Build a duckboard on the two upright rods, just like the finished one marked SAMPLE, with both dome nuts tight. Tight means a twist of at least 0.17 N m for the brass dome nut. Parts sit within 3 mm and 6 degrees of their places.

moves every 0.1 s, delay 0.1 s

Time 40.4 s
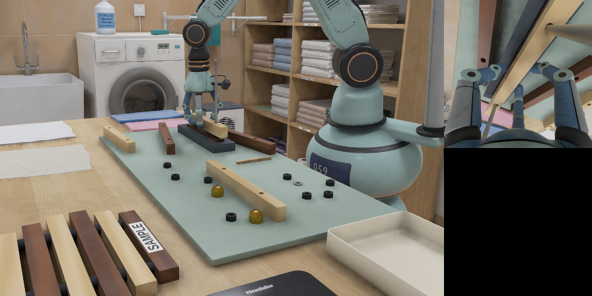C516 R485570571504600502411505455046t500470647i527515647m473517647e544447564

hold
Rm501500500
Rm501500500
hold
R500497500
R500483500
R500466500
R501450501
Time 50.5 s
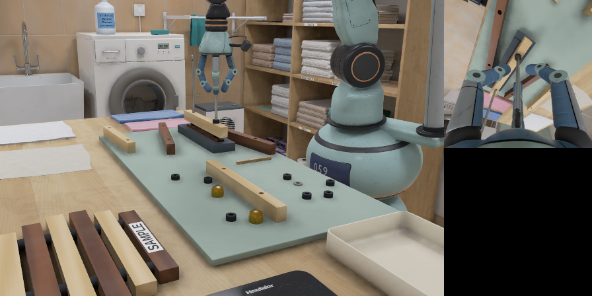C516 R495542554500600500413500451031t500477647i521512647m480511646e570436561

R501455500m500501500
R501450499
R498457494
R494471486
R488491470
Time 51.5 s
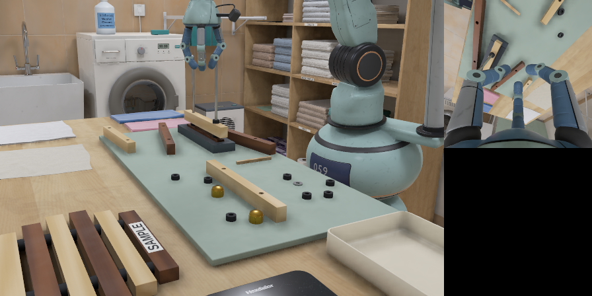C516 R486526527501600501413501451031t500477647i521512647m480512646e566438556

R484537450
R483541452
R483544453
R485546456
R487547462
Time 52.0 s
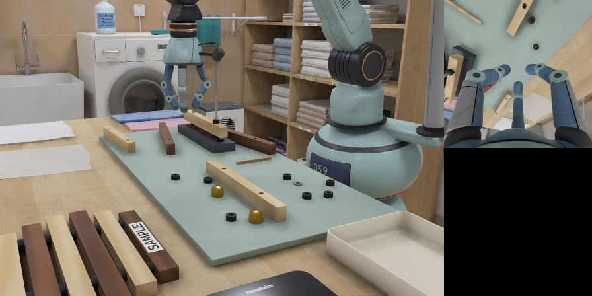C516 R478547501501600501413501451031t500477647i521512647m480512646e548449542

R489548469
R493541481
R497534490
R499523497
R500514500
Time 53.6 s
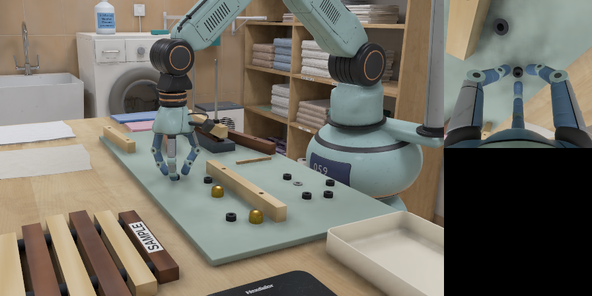C516 R473580489500600500413500451031t500477647i521512647m480512646e533468529

hold
R500503500
Rt500504500i496498500m504497500
hold
Rt500505500i496498500
Rt500505500i496498500m504498500
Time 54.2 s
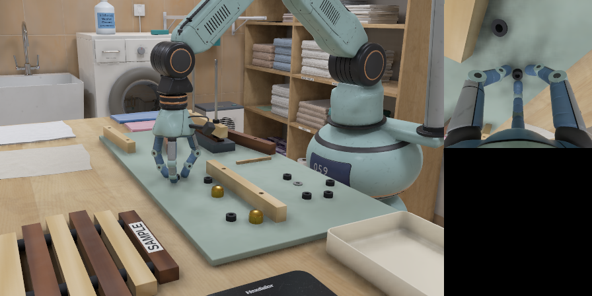C516 R474581489500600500413500451026t500480646i518511646m482510646e533469528

Ri496498500m504498500
Rt500505500i496497500m504498500
Rt500505500i496497500m504498500
R500501500t500501500i496497500m499500500
R500492501t500503498i497498498m503498498
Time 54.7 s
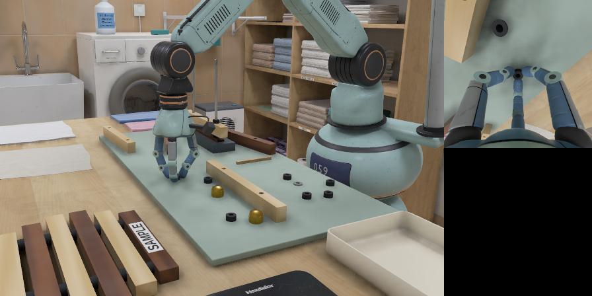C516 R474581489500600500413500451016t500485647i514508647m486508647e533469528

R500480505t500506497i493496496m508495496
R501467518t500506497m508495496
R503460533t500504498i495497497m506496497
R503459545t500505498
R502459553i494496497m506496497
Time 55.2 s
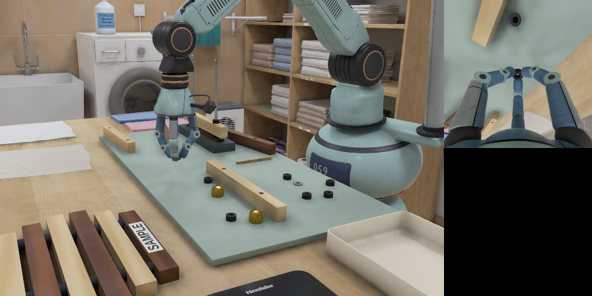C516 R474568496500600500413500451014t500485646i513508646m487508646e538460535

R502462555t500506497i493495496m507495496
R502463556t500507497m508495496
R502464557
R503465558
R505466558
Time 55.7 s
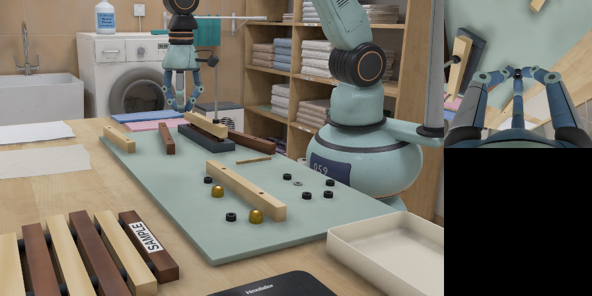C516 R475547526500600499413499451014t500485646i513508646m487508646e549446551

R505466558
R504468559
R503470559
R502470560
R502471560
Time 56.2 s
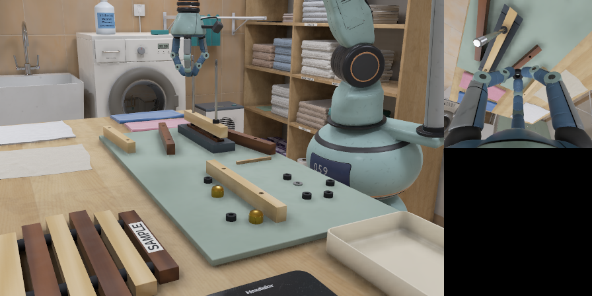C516 R477530557500600499413499451014t500485646i513508646m487508646e560440561

R502472558
R502476551
R501484541
R501494530
R500504516
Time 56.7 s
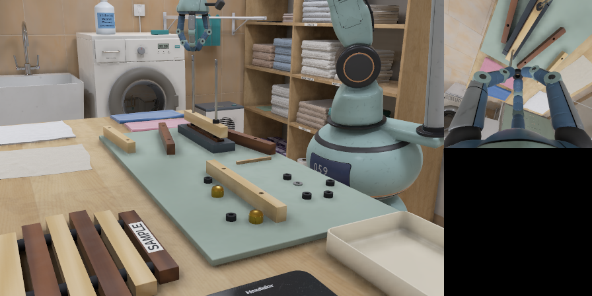C516 R478516586500600499413499451014t500485646i513508646m487508646e562438567

R499509505
R499507500m507494497
hold
R500501500
hold
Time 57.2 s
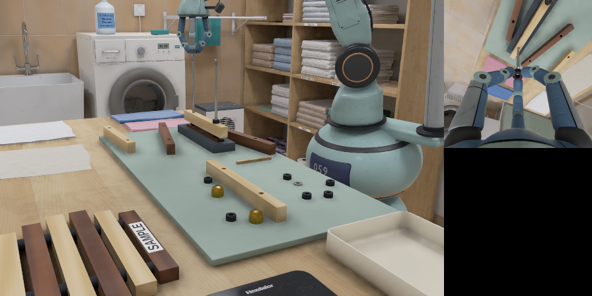C516 R478519590500600500413500451014t500485646i513508646m487507646e560439568

hold
hold
R499500500
R498502500
R498505500
R500508500
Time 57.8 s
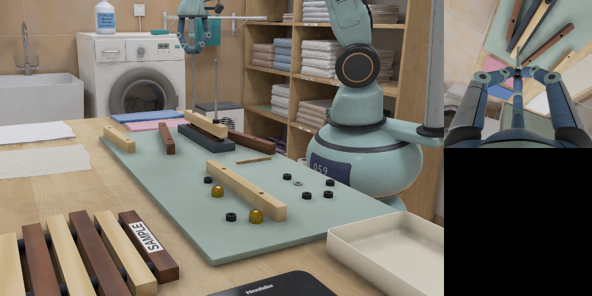C516 R478520590500600500413500451014t500485646i512508646m487507647e560439568

R500508500
R500506501i494496497m507494495
hold
hold
hold
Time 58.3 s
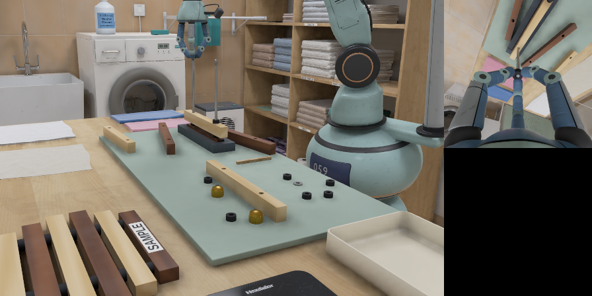C516 R478523590500600500413500451014t500485646i513508646m487507646e559439569

R500512500
R501525500
R501533501
R500534501
R500529501
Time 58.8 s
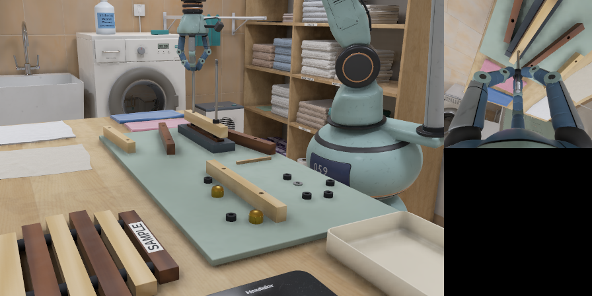C516 R478533590500600500413500451014t500485646i513508646m487507646e557440569

R500523501
R500515500
R499509500t500506497i496496498m505496497
Rt500502499i499499499m502499499
R500501500t500499500i501501500m499500500
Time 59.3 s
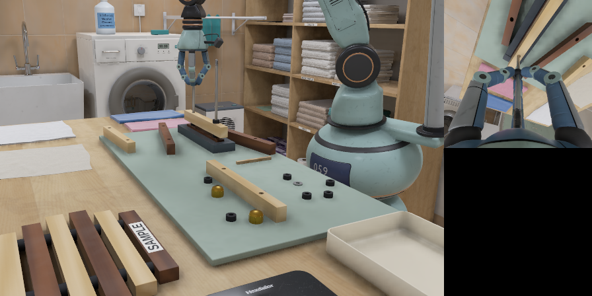C516 R477543590500600500413500451014t500485646i513508646m487507646e553442570

Rt500497500i502502500m497501500
Rt500495500i504502500m495502500
Rt500493500i506503500m493504500
Rm495503500
Rm497502501
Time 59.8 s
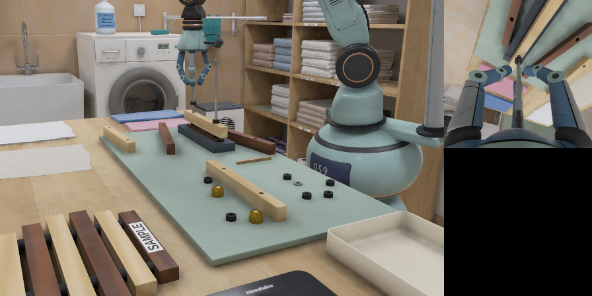C516 R478543590500600500413500451027t500478647i518511646m481510646e553442570

hold
hold
R500486500
R499469499
R500455499
R501448498t500494500i506503501m495503500
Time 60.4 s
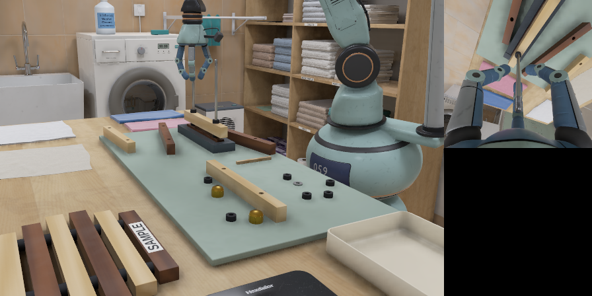C516 R477536590500600500413500451031t500476647i520512646m479512647e555441569

R504454495
R511467489
R525484479500498500500i502501500
R539500471500497500500
R544516469500497499500
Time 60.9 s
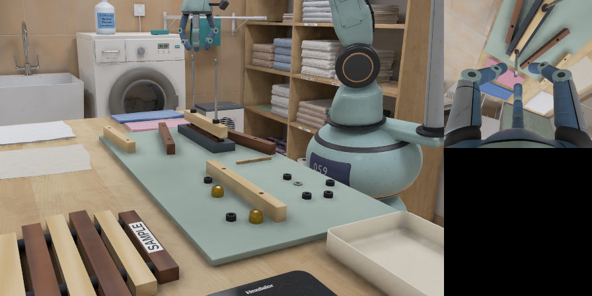C516 R483517585500600500413500450043t500470647i525515647m475514647e567437566

R542528470499496499500
R535539475499495499500
R528547480500496500500
R523553484500496500500
R519555488499496499500
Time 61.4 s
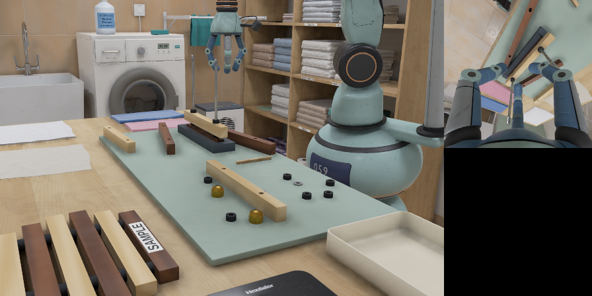C516 R503533571500600501417500444043t500470647i526515647m474515647e582434562

R512555492499496500500
R507552495500497500500
R504543498500498500500
R501532499
R500521499
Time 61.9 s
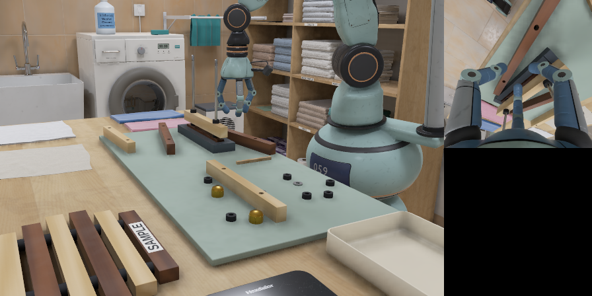C516 R510562567501600500421501439043t500470647i526515647m474515647e570436562

R500512499
R500505500
hold
hold
hold
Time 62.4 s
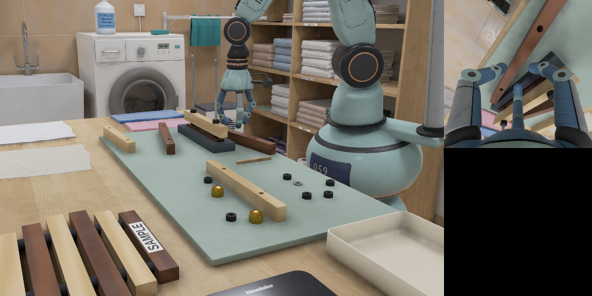C516 R510568566500600500421500439043t500470647i526515647m474515647e564438562

hold
R499511500
R498521500
R498523500
R500520501
R501514501
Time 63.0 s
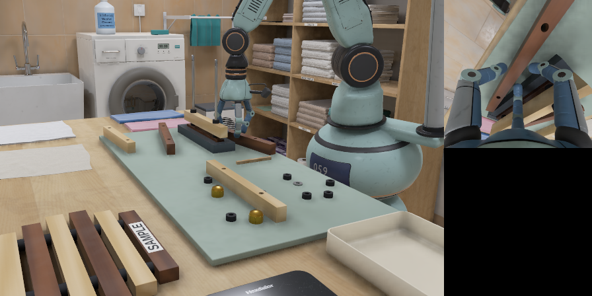C516 R509576566500600500421500439043t500470647i526515647m474515647e558440562

R500508500
R499504499
hold
hold
Rt500506500i495497500m505497500
Rt500510500
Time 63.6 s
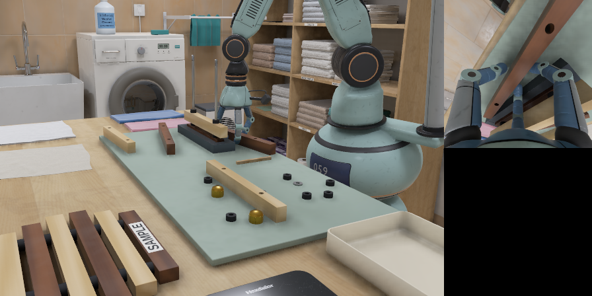C516 R509579566500600500421500439043t500470647i526515647m474515647e554442562

Rt500505500i495497500m505497500
Rt500501500i495497500m505497500
Rt500507497i492495496m508495496
Rt500521490i477486486m523486486
Rt500532482i468480475m532480475
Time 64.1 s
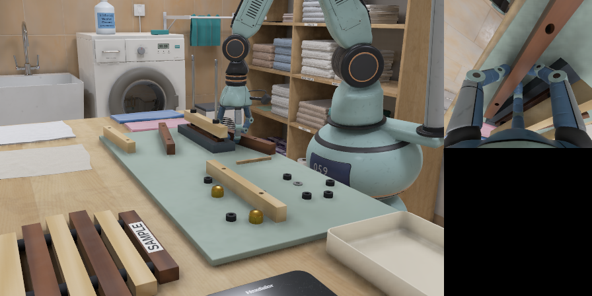C516 R509579566500600500421500439029t500476647i519511647m482511647e554442562

Rt500533480i474480478m527480478
Rt500531482i480482482m520482482
Rt500529484i482483485m518483485
Rt500527485i484484486m516484486
R500498500t500525487i486485488m514485488
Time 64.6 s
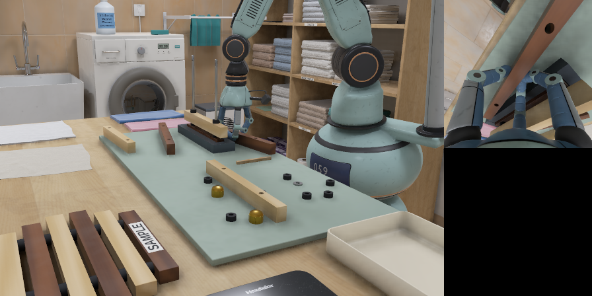C516 R509580566500600500421500439014t500478646i506510641m495510641e554442562

R500489500t500524488i487486489m513486489
R500479500t500523489i488486490m512486490
R499467501i489487491m511487491
R499457501t500522489
R499450501t500522490i490488492m510487492
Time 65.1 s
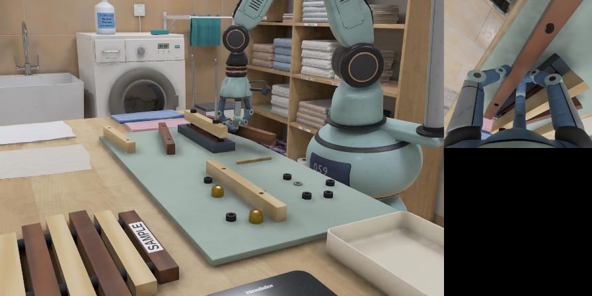C516 R509571567500600500421500439014t500478646i506510641m495510641e561439562

R499447500t500521490i491488492m509488492
R499445499500501499500t500520491i492488493m508488493
R497445500500503499500i493489494
R491447502501505498500t500519491m507489494
R484448504501506497500i494490495m506490495
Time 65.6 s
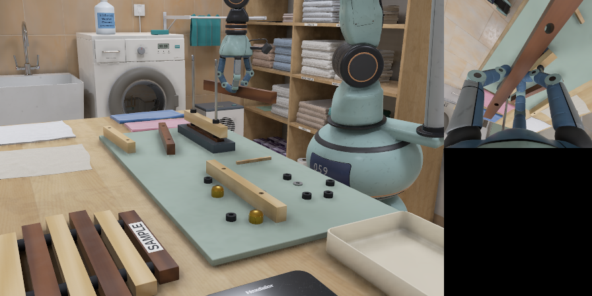C516 R508542567500600500420500440014t500478647i506510641m494510641e582434562

R476451505501507497500t500518492
R469455506502508497500i495490495m505490495
R464463507502508497500t500517492
R463472507501507498500i496491496m505491496
R469488506501504499500
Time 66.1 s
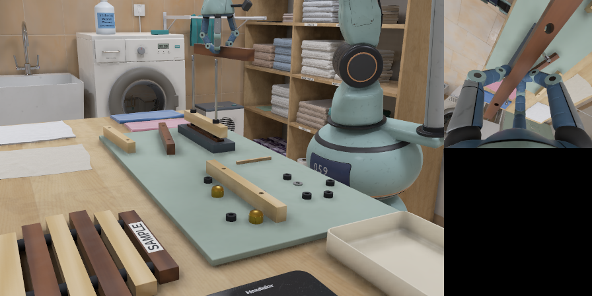C516 R495517569505600502413505451015t500478647i506510641m494510642e577435563

R478502505501502500500
R488509503500501500500
R496510501
R500507500t500516493m504491496
hold
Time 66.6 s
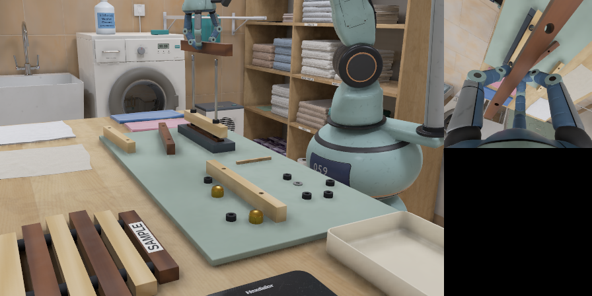C516 R485516572506600503411507455015t500478647i506510642m494510642e566437564

hold
hold
hold
R499501500
R499502500
R499505500
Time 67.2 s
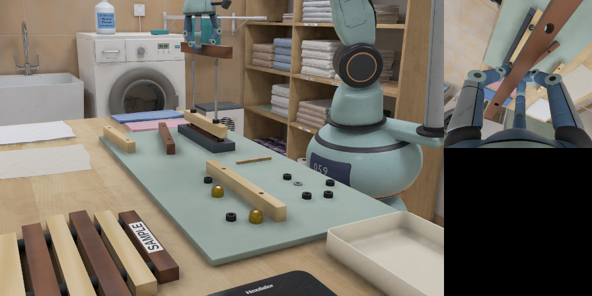C516 R485517572506600503411507455015t500478647i506510642m494510642e566437564

R500508499
R500508499
R500506500
R500503501
hold
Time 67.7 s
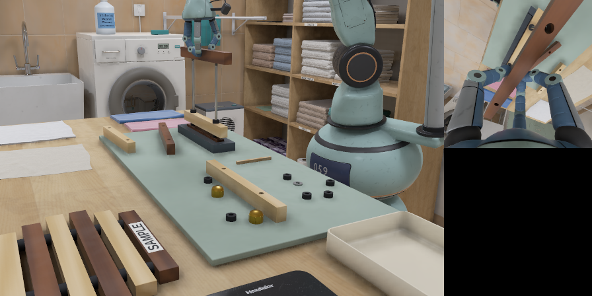C516 R485521571506600503411507455015t500478647i506510642m494510642e565438564

hold
hold
R500510499
R500521499
R501531499
R501536500
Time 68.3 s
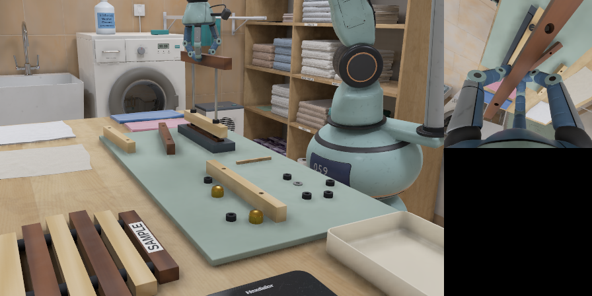C516 R485526571506600503411507455015t500478647i506510642m494510642e564438564

R500538500
R500538500
R500539501
R500538501
R500532500
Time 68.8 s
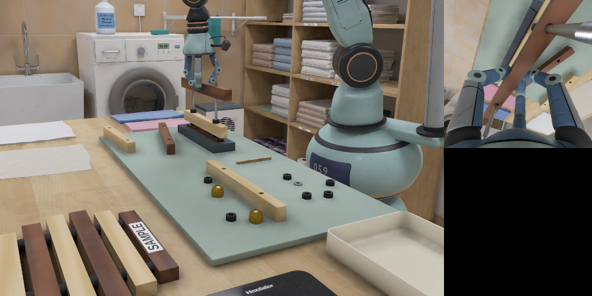C516 R485546571506600503411507455015t500478647i506510642m494510642e556441564

R500525500
R500517500
R500511500t500512495i497494497m503494497
R500506500t500504498i499498499m501498499
Rt500499500i501500500m499500500
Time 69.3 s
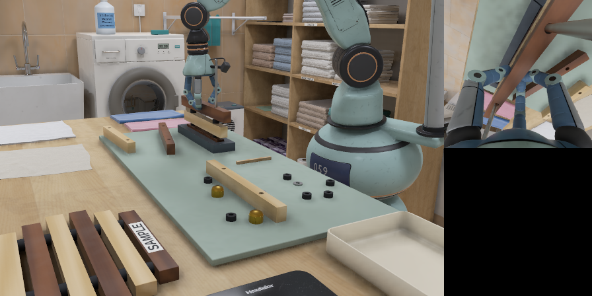C516 R485559572506600503411507455015t500478647i506510642m494510642e550444564

Rt500497500i503501500m497501500
Rt500496500i504502500m496502500
Rt500493500i514504503m486505503
Rt500495500i514503504m485504504
Rt500498500i512502504m488502504
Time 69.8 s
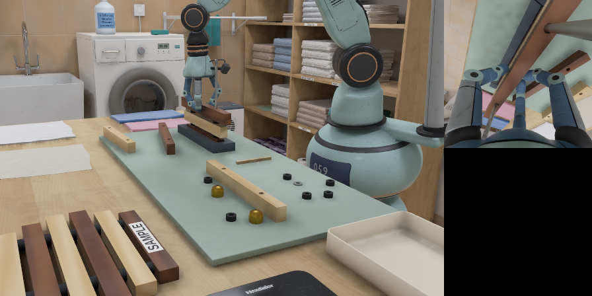C516 R485559572506600503411507455026t500472647i512513642m488513643e550444564

Rt500501500m493500502
Ri504500501
hold
Rm499500500
Rm499500500
R500497500
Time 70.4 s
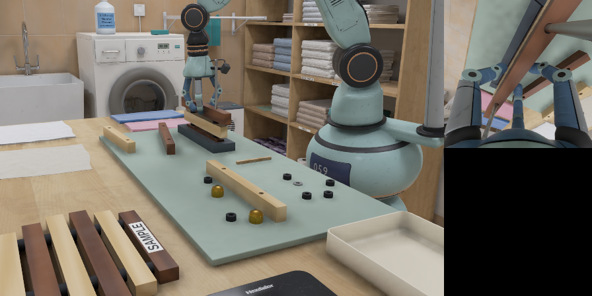C516 R485559572506600503411507455042t500470647i525514646m475515646e550444564

R500484500
R500468500
R500453500
R500442500
R500438500
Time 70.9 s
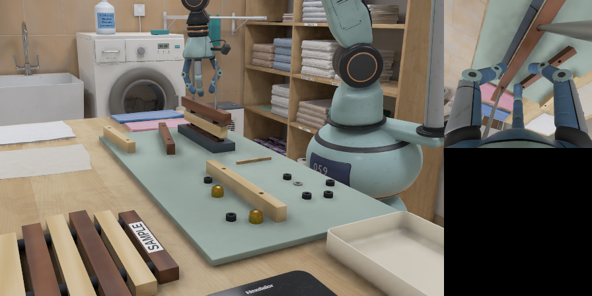C516 R485543571506600503411506455042t500470647i525514646m475515646e556441564

R502438500t500506499i496498500m504498500
R504443496501501500500
R507450490t500505500i496498500m504498500
R516467475t500504499i495498499m504497499
R525485461499500500500t500511496i487492494m513492494
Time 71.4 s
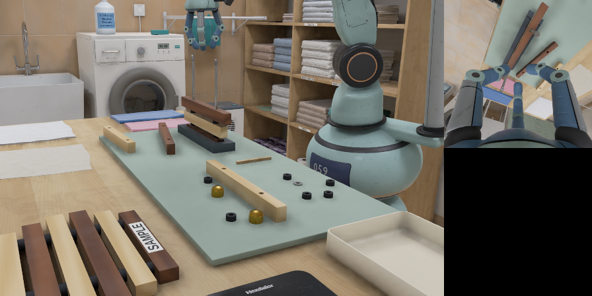C516 R487513568505600504410506456033t500476647i521512646m479512646e569436563

R531501453499501500500t500499500i500500501m501500500
R533511449i503502502m497502502
R533519448499501500500t500494502
R532524449498502501500
R531528450
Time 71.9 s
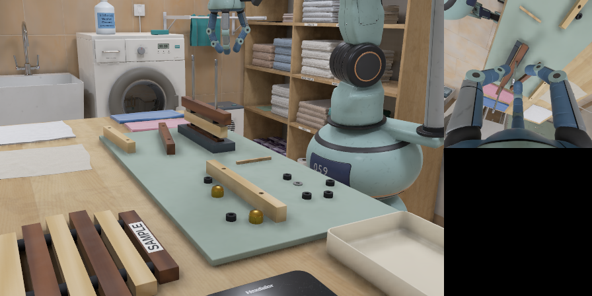C516 R504517542504600503410505458030t500477646i519511647m480511647e583434562

R530530451498501501500i501500500
R529533453498502501500
R530535453
R529536454498501500500
R528538454498502501500
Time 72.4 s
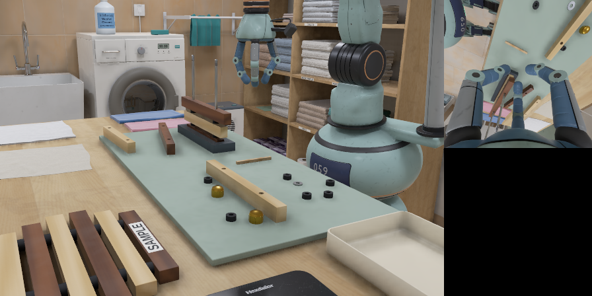C516 R521534516502600502408502460031t500476646i520512647m480512647e584434562

R526541457
R524543460
R522545464498501500500
R519545470
R513541480
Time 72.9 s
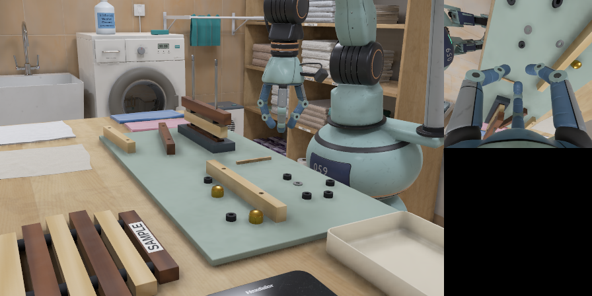C516 R534556495500600501407501462031t500476646i520512647m480512647e574437550

R507535488
R503525496499501500500
R501516500
R500508500
hold
